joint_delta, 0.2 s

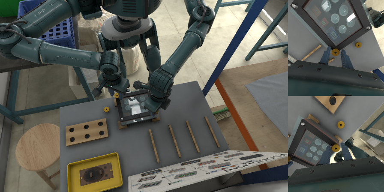R joints 96 61 -107 124 -94 78 113, 368 -239 76, 0 1 -100, -77 -64 0, 33. L joints 86 -14 -95 47 -90 85 -92, 502 -121 76, 0 0 -100, -44 90 0, 33. Torso joints 379. Base. Camera 759 -321 738, -44 24 -86, 44 90 3

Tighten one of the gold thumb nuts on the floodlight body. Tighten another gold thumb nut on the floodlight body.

R526497482501514498235500 L506500503500502504795500 T495 B500500500
